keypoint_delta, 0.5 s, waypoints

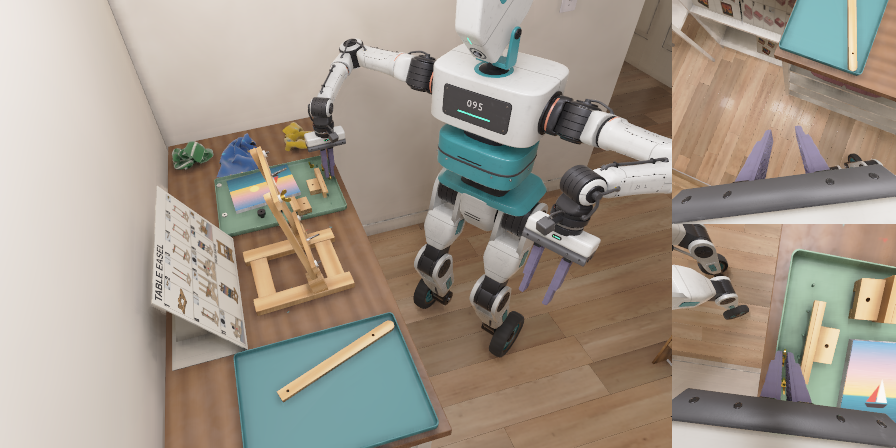R -110 1010 1327, 0 100 0, -96 0 -27, 8. L 359 834 629, -18 97 -18, -70 0 72, 42. Base. Camera 1042, -6 69 72, 100 9 0

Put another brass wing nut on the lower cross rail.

R500506501496500499505500501 B500500500
